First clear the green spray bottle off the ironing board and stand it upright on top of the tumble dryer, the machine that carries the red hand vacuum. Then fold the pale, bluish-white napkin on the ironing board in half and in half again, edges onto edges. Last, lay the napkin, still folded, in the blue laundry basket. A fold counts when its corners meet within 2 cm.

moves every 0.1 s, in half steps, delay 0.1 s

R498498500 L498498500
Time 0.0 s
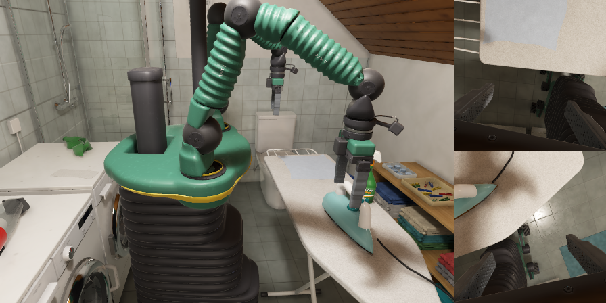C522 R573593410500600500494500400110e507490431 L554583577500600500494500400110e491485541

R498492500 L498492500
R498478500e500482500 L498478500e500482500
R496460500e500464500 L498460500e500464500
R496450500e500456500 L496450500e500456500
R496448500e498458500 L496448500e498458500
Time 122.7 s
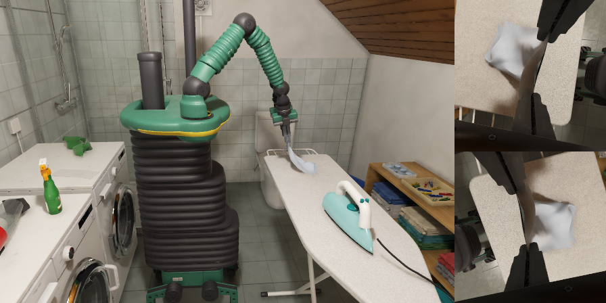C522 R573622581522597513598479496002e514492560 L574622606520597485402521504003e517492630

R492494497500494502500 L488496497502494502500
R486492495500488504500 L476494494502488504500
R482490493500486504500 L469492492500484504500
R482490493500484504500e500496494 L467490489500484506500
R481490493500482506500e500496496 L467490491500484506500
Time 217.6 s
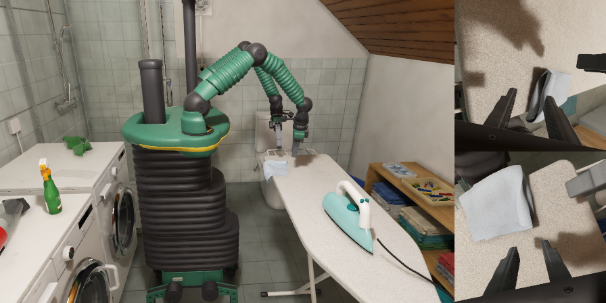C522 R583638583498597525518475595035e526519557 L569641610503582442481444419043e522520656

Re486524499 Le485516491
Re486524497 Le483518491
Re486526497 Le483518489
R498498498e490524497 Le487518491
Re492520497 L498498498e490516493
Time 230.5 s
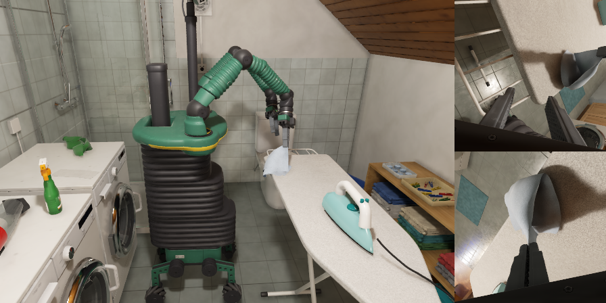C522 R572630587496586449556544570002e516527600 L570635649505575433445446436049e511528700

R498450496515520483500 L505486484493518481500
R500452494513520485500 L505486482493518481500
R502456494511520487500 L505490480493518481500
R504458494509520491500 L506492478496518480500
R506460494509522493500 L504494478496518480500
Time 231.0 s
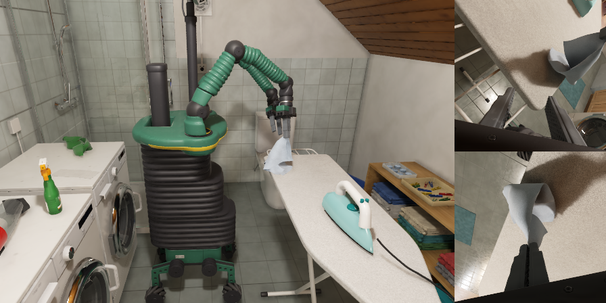C522 R573618586501592460573526563002e507518593 L572632645505569428427454450049e512531704

R507460492507524492500 L502496476496518480500
R507460490507524492500 L504496474496518478500
R509460491507524492500 L504496476496516478500
R509462491509524493500 L502498476496516480500
R507462492509524493500 L502498474496516480500
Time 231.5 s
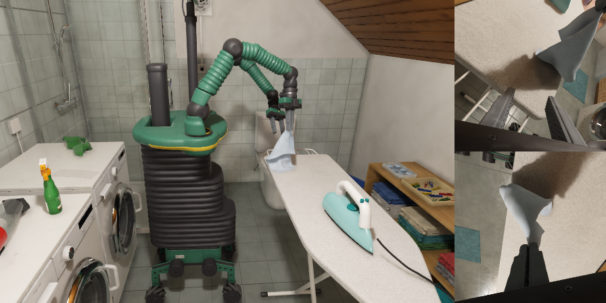C522 R575608585500594466587517546002e504516590 L573632639507565424412468465049e513534707

R509462493507522492500 L502498474496518478500
R509462493507524492500 L504496476496518478500
R509460493507524492500 L504496476496516480500
R507460490507524492500 L502496476496516480500
R507462490509524493500 L500496476495514482500
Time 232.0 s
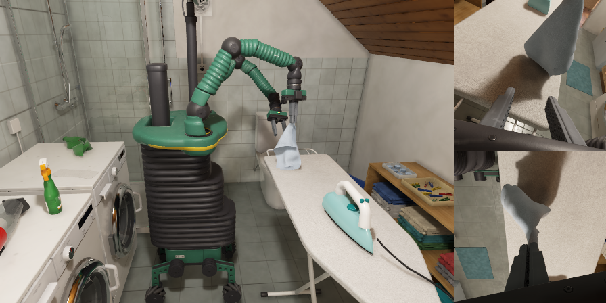C522 R578598583500596473596508527002e503514588 L575632632506561421403486481049e515539710

R509462493509522493500 L501496480497512484500
R509462493506522494500 L501498484497512486500
R507468492504518494500 L499498486499510488500
R502478494504514496500 L499498490499506492500
R500486498 L498496494
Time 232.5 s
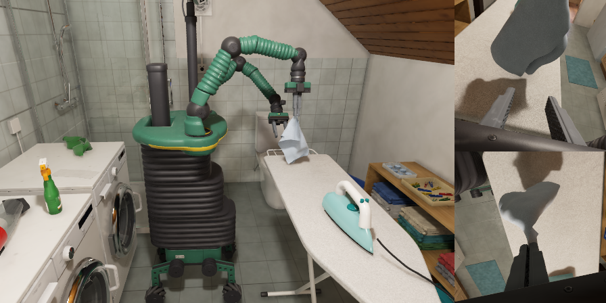C522 R581589581501598479600501508002e503514586 L575632628505558419400499493049e517543712

L498496498500502498500
R498498498500500498500
R498498498
hold
hold
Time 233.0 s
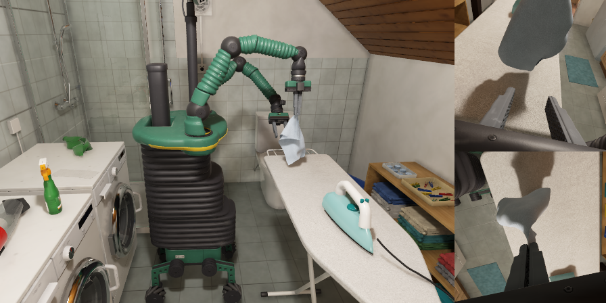C522 R581588581501598479600500506002e502514585 L575632628505558418400500494049e517543712

hold
hold
L498498500
hold
L498496500
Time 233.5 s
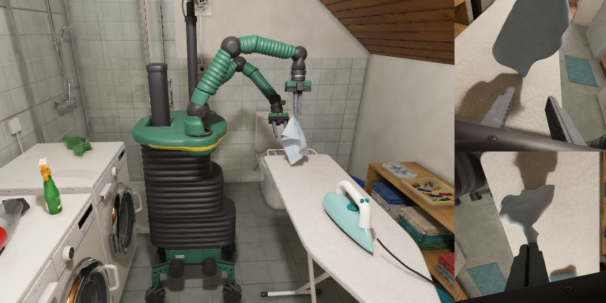C522 R581588581501598479600500506002e502514585 L575632628505558418400500494049e517543712

L498496500
hold
hold
hold
hold
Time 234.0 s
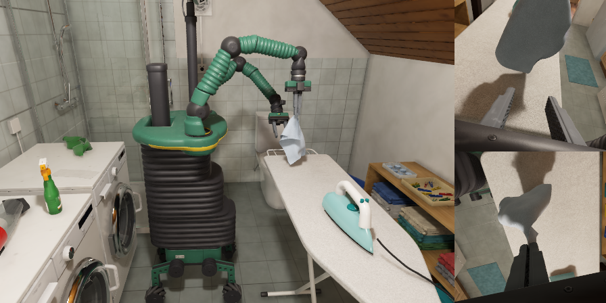C522 R581588581501598479600500506002e502514585 L575632628505558418400500494049e517543712

hold
hold
hold
hold
hold
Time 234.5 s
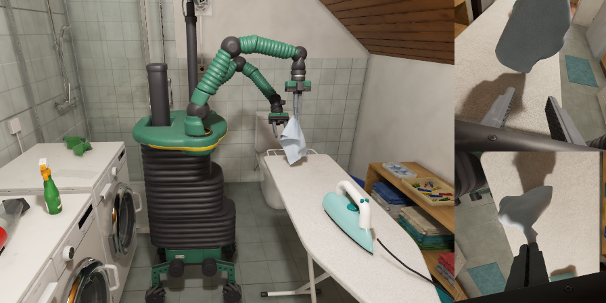C522 R581588581501598479600500506002e502514585 L575632628505558418400500494049e517543712

hold
hold
hold
hold
hold
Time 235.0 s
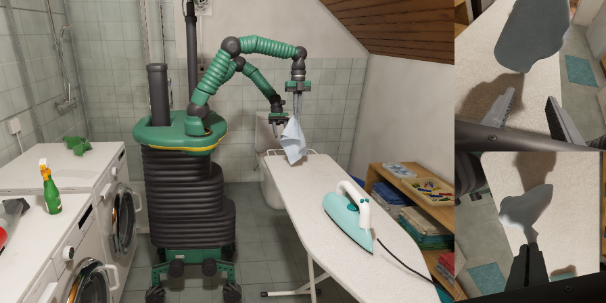C522 R581588581501598479600500506002e502514585 L575632628505558418400500494049e517543712

hold
R496494500500494500500 L498494502
R496492502500486500500 L498492504500502500503
R496490504500478500500 L498490504
R496490504500472500500 L500490504500504500500
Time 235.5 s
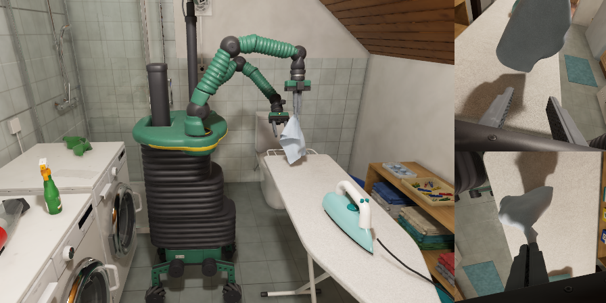C522 R581587582502598479599500514002e502513585 L575631628504558418400500495052e517543712

R496488504500470500500 L500490504
R496486506500470500500 L500492504500504500500
R496488506500470500500 L500490506
R496488506502470498500 L498490506500504500500
R496486504502470498500 L498490506
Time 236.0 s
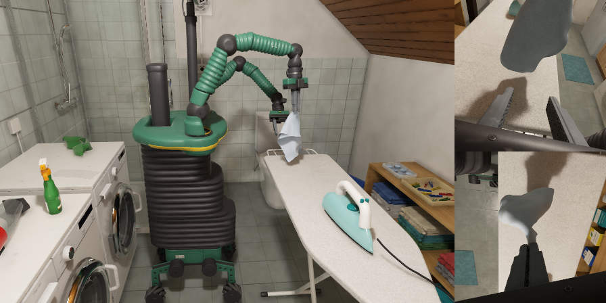C522 R580585584509598481590500543002e497511583 L576629630501558418400500498052e517543711

R496486504500470500500 L500490506500504498503
R496488506500470500500 L502488506500506500500
R496488506500470500500 L499488508500506500500
R496488506500470500500 L499488508500504500500
R494488506500470500500 L499486508500504500500
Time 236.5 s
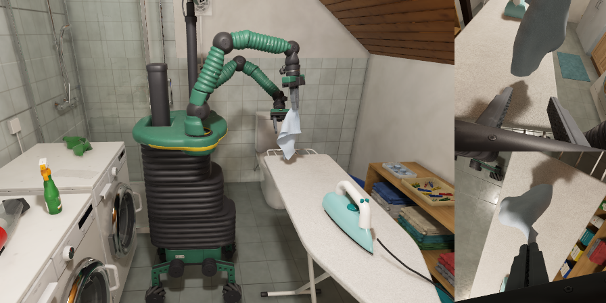C522 R580582585513598484575500567002e493509582 L576627633498558418400500502055e517542711

R494488506500470500500 L499486508500506500500
R496486506502470500500 L499488508500506500503
R496488506502470500500 L500490506500504500500
R496488506500470500500 L500488504500504500500
R496488506500470500500 L500490504
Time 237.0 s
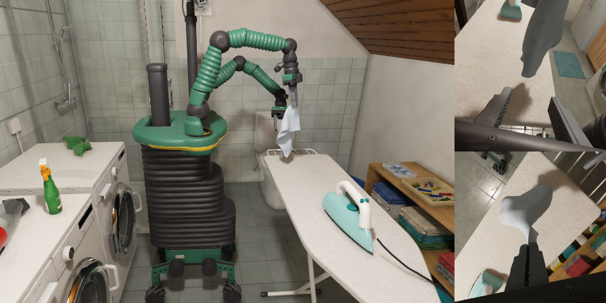C522 R579580587517598489555500583002e490508581 L577624635495558418400500506058e517542711

R496486504500470500500 L498492504500502500500
R494488504500470498500 L498492504500502500500
R494488506502470498500 L500492502500504500500
R493488508502470500500 L500492502
R496488506500472500500 L498492502500502500500
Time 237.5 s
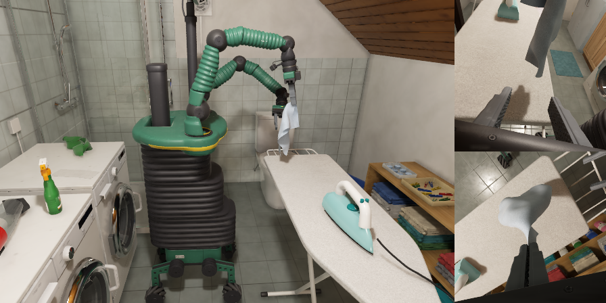C522 R578577589520598494530500596002e487507579 L577623636492557419400500509058e518543710

R496490504500478500500 L500492504500502498500
R496492502500484500500
L498494500500502500500
hold
hold
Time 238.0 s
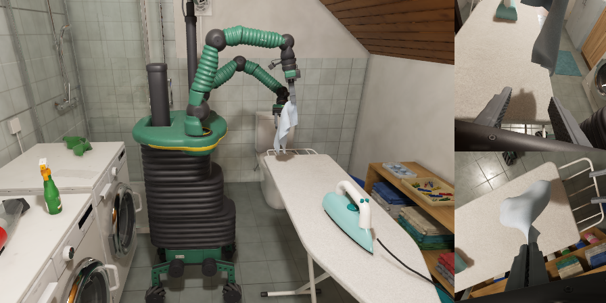C522 R578576590520598497515500599002e486507579 L577622637491558419401500511058e518543710

hold
hold
hold
hold
R498498500500498500500
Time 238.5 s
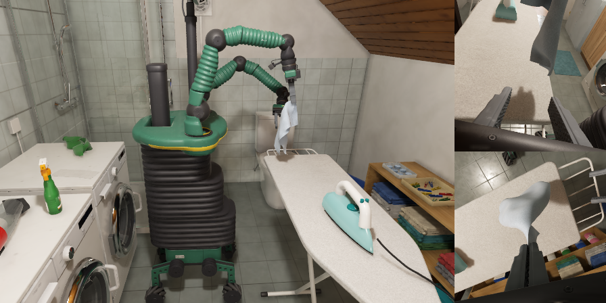C522 R578576590520598497515500599002e486507579 L577622637491558419401500511058e518543710

hold
hold
hold
hold
hold
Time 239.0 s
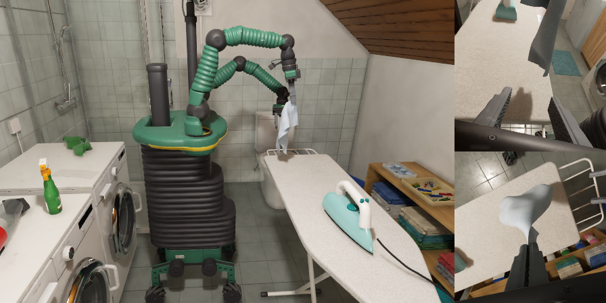C522 R578576590520598497514500599002e486507579 L577622637491558419401500511058e518543710

hold
hold
hold
hold
hold
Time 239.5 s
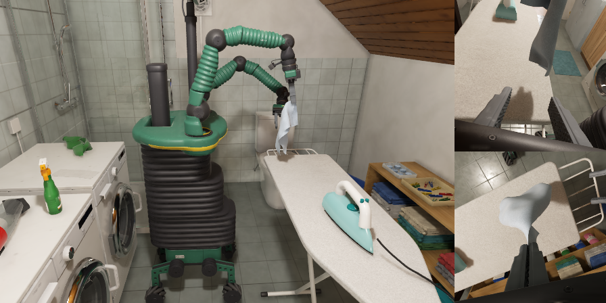C522 R578576590520598497514500599002e486507579 L577622637491558419401500511058e518543710

hold
hold
hold
hold
L496498498500500500507
L489498487498496500500
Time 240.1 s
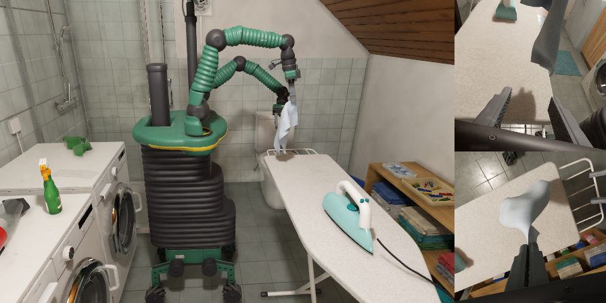C522 R578576590520598497514500599002e486507579 L577622637491558419401500511058e518543710

L480498472496494500512e492488499
R496496498 L475498464494492500500
L473498460494490500503
L476498466496490500500
L482498475498494500500
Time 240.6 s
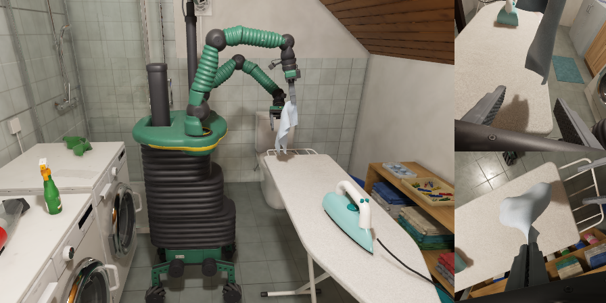C522 R578576590520598497514500599002e486507579 L573622630496554416400500505076e516540711

L489498487
hold
L498496500498500500500
hold
L498498500500500500500
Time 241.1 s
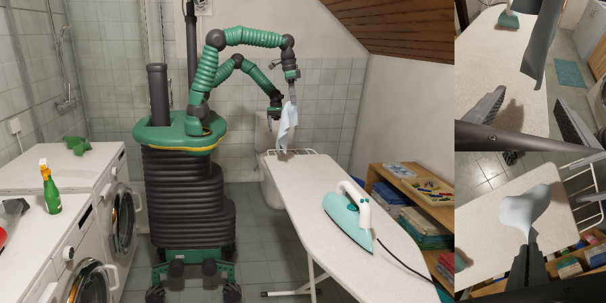C522 R578576590520598497514500599002e486507579 L570622626498553415400500502076e514539712

hold
hold
hold
hold
hold
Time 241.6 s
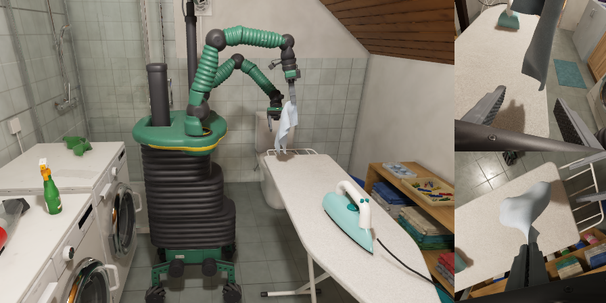C522 R578576590520598497514500599002e486507579 L570622626498553415400500502076e515539712

hold
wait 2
L495486486496496500496
L490478471490490499490
L489476463488488499500
L491480461490490499500
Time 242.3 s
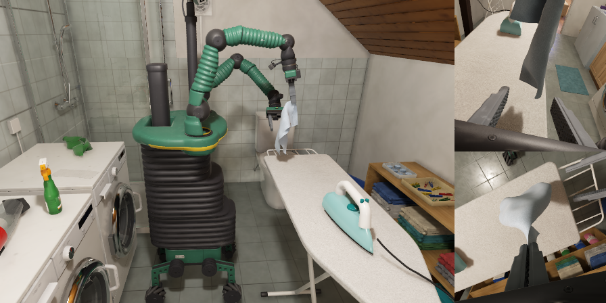C522 R578576590520598497514500599002e486507579 L569620623502549413400500498066e513539713

L493492459494494500500
L497506460496496500500
L501514460
L501516460
L501514464
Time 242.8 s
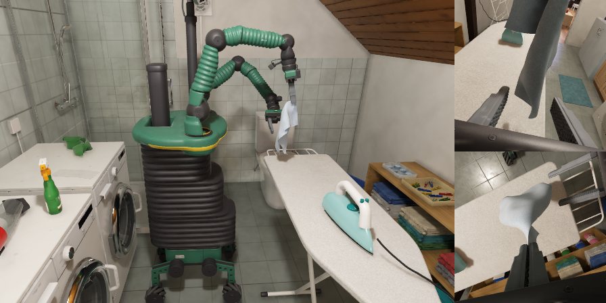C522 R578576590520598497514500599002e486507579 L569621612506545411400500493066e516543713

L500512470
L499506484
hold
hold
L498496500500500500488
hold
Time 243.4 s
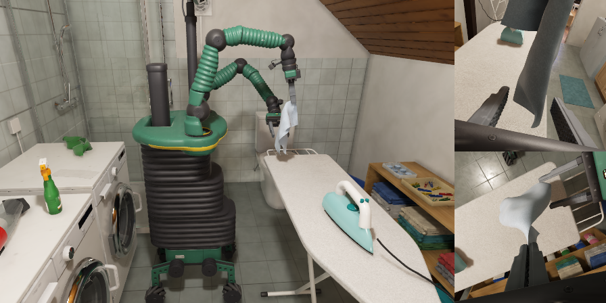C522 R578576590520598497514500599002e486507579 L569623607506545411400500493066e519546711

hold
hold
L496498500500500500489
hold
hold
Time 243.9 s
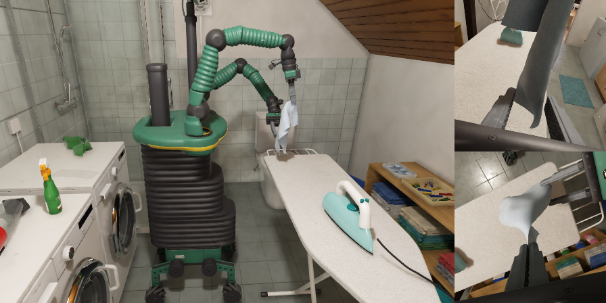C522 R578576590520598497514500599002e486507579 L569623607506545411400500493043e519546711

L498496500500500500489
hold
hold
L498498498500500500490
hold
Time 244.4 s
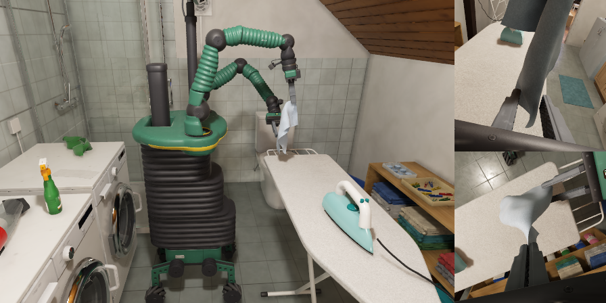C522 R578576590520598497514500599002e486507579 L569623607506545411400500493032e519546711

L498498500500500500497
hold
L498496500500500500491
hold
hold
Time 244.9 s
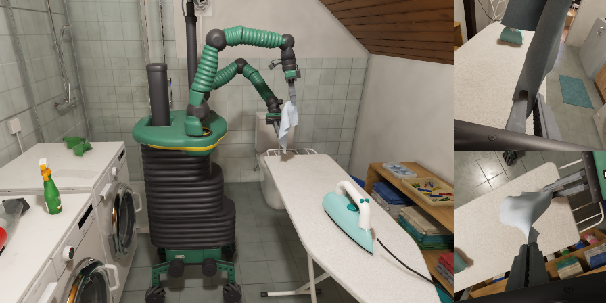C522 R578576590520598497514500599002e486507579 L569623607506545411400500493010e519546711

hold
L498498500500500498495
L498498500500500498495
hold
hold
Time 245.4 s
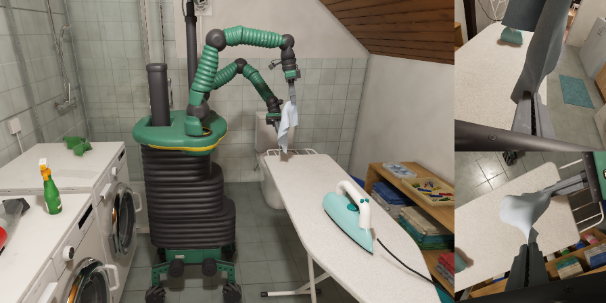C522 R578576590520598497514500599002e486507579 L569623607506545411400500493003e519546712

hold
hold
hold
hold
hold
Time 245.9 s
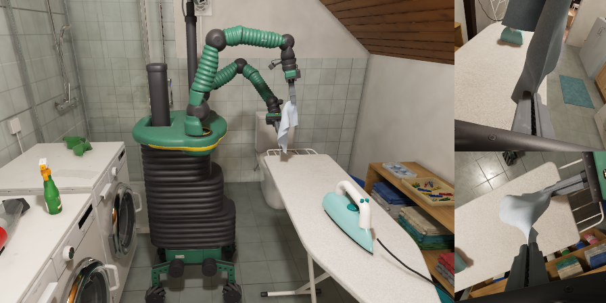C522 R578576590520598497514500599002e486507579 L569623607506545411400500493003e519546712

hold
hold
hold
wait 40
R496502500500508500500 L498496506506500500500
R496508500500514502500 L497496512512500501500
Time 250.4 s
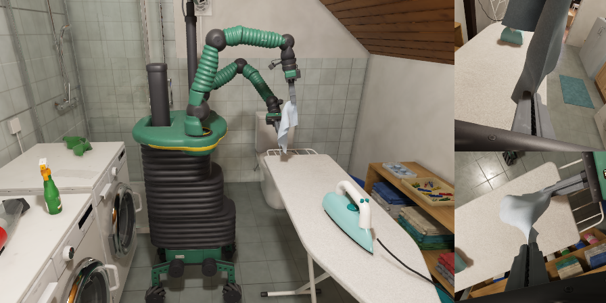C522 R578576590520598497515500599002e486507579 L569623607506546411400500493003e519546712

R496510500502518502500 L497496516514500501500
R496512500502522502500 L497496518514500501500
R496512502502522502500 L497496518516500501500
R496512502500522502500 L497496518518500501500
R496512500500522502500 L499496520518500501500
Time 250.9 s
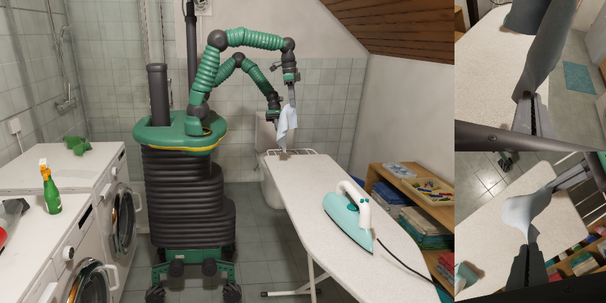C522 R577579590517598495533499594002e488507580 L569623612506557418400500493003e516537706

R496512500502522502500 L499496520516500501500
R496512502502522502500 L499496520516500501500
R496512502502522502500 L497496520518502501500
R496512500500522502500 L497494520518502501500
R494512500502522502500 L497494520518500501500
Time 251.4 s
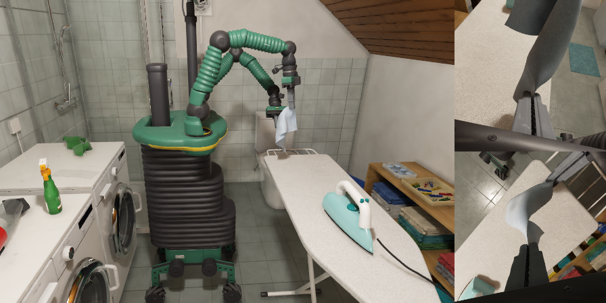C522 R577584591514599492552499585002e491508581 L569623618505569428400500494003e512528698

R494514502502522502500 L498494522518500501500
R494514502502522502500 L497494520516500501500
R496514500502522502500 L499494520516500501500
R496516500502522502500 L499492520518500501500
R494516500504522502500 L497490518518500501500
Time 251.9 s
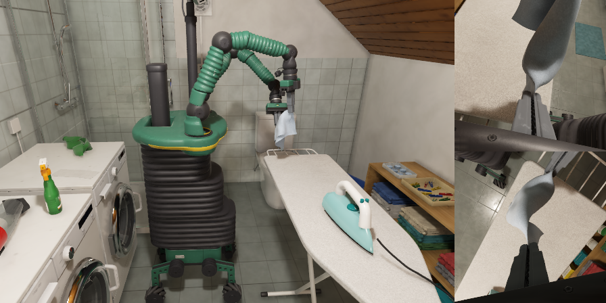C522 R576588591510599491569500573002e493509581 L569622623504580440400500493003e508522691

R494516500504522502500 L497490518518500501500
R494518500504522502500 L497488518518500501500
R494518500504522502500 L499488518516500501500
R492518499504522500500 L499488518516502501500
R492518499502522500500 L499486518518500501500
